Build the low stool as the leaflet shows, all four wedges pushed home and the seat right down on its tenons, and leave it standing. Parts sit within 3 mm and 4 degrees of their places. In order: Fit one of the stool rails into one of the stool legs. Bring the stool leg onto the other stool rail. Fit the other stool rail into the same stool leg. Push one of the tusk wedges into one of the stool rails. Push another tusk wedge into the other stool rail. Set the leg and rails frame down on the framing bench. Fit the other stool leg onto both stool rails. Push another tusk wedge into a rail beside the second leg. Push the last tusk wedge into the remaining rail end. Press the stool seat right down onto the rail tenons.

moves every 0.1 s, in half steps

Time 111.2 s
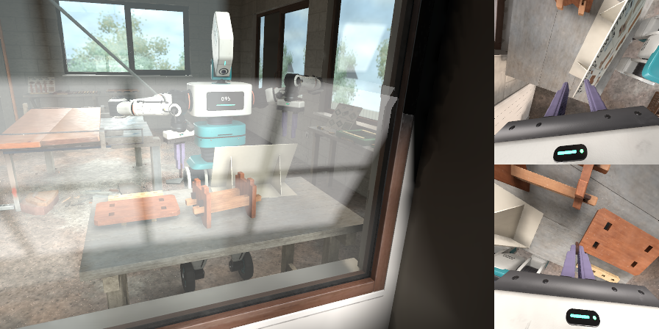C517 R431619607498600506418502442007e357556628 L552591650500600499424500564040e593533713

R627472495498564510500e618492417
R628474497498564510500e626488429
R628474497498564510500
R628472495496564509500
R629470494494564509500
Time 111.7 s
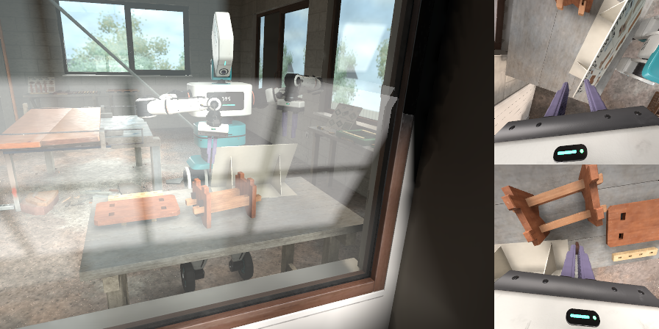C517 R465611606491599507400491499007e394553610 L552590650500600499424500564040e593533713

R627472493493564511500
R627474495491564510500
R626478497491564510500e638472518
R625488501489566510500
R622502506488566509500
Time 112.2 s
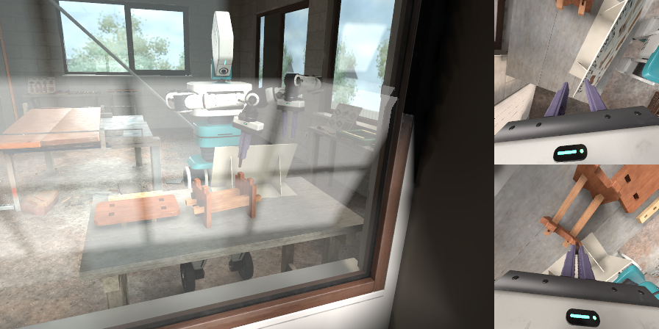C517 R499606606483598508420482557007e433546612 L552590650500600499424501564040e593532713

R598538519488562509500
R567576530488558509500
R526598531490544506500
R494598525493528503500e493546494
R477572509498516501500e477530486
